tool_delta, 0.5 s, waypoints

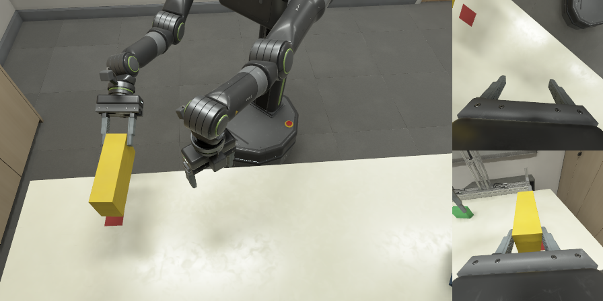R -280 670 462, -1 38 -93, -100 0 1, 54. L -36 664 368, 1 100 0, 83 0 56, 92. Camera 1666, 0 84 54, 100 0 0

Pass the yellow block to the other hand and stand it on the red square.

R527543507481500508490 L500500500
